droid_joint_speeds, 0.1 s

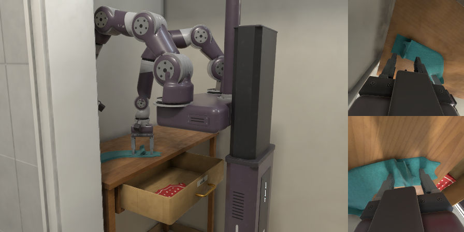R joints -33 35 48 86 -1 11 89, 345 -2 816, 0 0 -100, -81 -58 0, 69. L joints 6 33 34 83 1 30 7, 466 229 906, -1 -1 -100, 24 -97 1, 49. Torso joints 762. Base. Camera -426 956 1203, 52 -83 -18, -85 -53 0

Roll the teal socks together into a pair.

[0.02, 0.06, -0.05, -0.08, 0.03, 0.07, -0.05, 0.35, -0.02, 0.01, -0.02, -0.01, 0.01, 0.02, 0.31, 0.48, 0.000, 0.000, 0.000, 0.00]
